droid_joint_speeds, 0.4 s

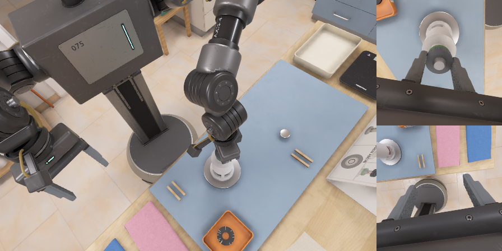R joints 144 30 -114 115 -69 30 -20, 486 -198 402, 25 7 -96, 26 -97 0, 80. L joints 120 7 -127 90 -56 30 -116, 562 108 211, 0 -1 -100, -95 31 0, 42. Torso joints 802. Base. Camera 736 -43 840, -44 17 -88, 57 81 -12

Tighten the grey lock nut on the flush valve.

[0.00, 0.00, 0.00, 0.00, 0.00, 0.00, 0.00, 0.27, 0.10, -0.08, -0.22, 0.03, 0.27, 0.09, -1.37, 0.66, 0.000, 0.000, 0.000, 0.000]
